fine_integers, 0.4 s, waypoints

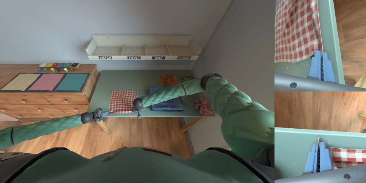R 521 -5 781, 7 1 -100, -30 95 -1, 3. L 517 298 786, 51 -51 -69, -65 29 -70, 2. Base. Head 0 52. Camera 136 4 1621, 61 0 -79, 0 -100 0
52098,-496,78083,-4652,30386,-56,263,51680,29816,78614,-13567,23466,-11259,205,0,0,0,5,9057

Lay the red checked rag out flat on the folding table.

52022,-646,78445,-4660,30409,-200,2363,51306,30367,78723,-13549,23495,-11153,1705,-1,1,3,5,9052
